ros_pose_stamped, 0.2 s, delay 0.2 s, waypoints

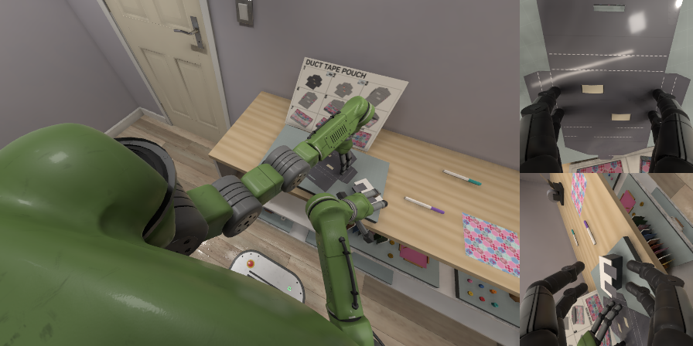R 437 -165 122, 63 -53 -57, -44 37 -82, 60, tips 18 -39 147, 18 37 147, -18 37 147, -18 -38 147. L 634 -10 36, 0 0 -100, 30 95 0, 126, tips 19 74 146, 18 -74 146, -18 -74 146, -18 75 146. Base. Camera 91 33 656, 46 26 -85, 49 -87 0
right_pose: {position: {x: 0.4372, y: -0.1653, z: 0.1215}, orientation: {x: -0.373, y: 0.805, z: -0.417, w: 0.196}}
right_gripper: {position: 0.0600}
right_thumb: {thumb_x: 0.0184, thumb_y: -0.0385, thumb_z: 0.1468}
right_index: {index_x: 0.0184, index_y: 0.0375, index_z: 0.1467}
right_middle: {middle_x: -0.0184, middle_y: 0.0375, middle_z: 0.1467}
right_ring: {ring_x: -0.0184, ring_y: -0.0375, ring_z: 0.1467}
left_pose: {position: {x: 0.6337, y: -0.0104, z: 0.0358}, orientation: {x: 0.153, y: 0.988, z: 0.000, w: 0.001}}
left_gripper: {position: 0.1261}
left_thumb: {thumb_x: 0.0186, thumb_y: 0.0744, thumb_z: 0.1464}
left_index: {index_x: 0.0184, index_y: -0.0743, index_z: 0.1464}
left_middle: {middle_x: -0.0184, middle_y: -0.0742, middle_z: 0.1465}
left_ring: {ring_x: -0.0184, ring_y: 0.0746, ring_z: 0.1463}
base: {forward: 0.0000, left: 0.0000, turn_left: 0.000}

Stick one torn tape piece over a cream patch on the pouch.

right_pose: {position: {x: 0.4377, y: -0.1647, z: 0.1206}, orientation: {x: -0.374, y: 0.805, z: -0.418, w: 0.196}}
right_gripper: {position: 0.0609}
right_thumb: {thumb_x: 0.0184, thumb_y: -0.0393, thumb_z: 0.1470}
right_index: {index_x: 0.0184, index_y: 0.0380, index_z: 0.1469}
right_middle: {middle_x: -0.0184, middle_y: 0.0380, middle_z: 0.1469}
right_ring: {ring_x: -0.0184, ring_y: -0.0380, ring_z: 0.1469}
left_pose: {position: {x: 0.6220, y: 0.0002, z: 0.0308}, orientation: {x: 0.219, y: 0.976, z: 0.000, w: -0.003}}
left_thumb: {thumb_x: 0.0184, thumb_y: 0.0740, thumb_z: 0.1466}
left_index: {index_x: 0.0184, index_y: -0.0741, index_z: 0.1465}
left_middle: {middle_x: -0.0184, middle_y: -0.0741, middle_z: 0.1465}
left_ring: {ring_x: -0.0184, ring_y: 0.0741, ring_z: 0.1465}
base: {forward: 0.0000, left: 0.0006, turn_left: 0.000}
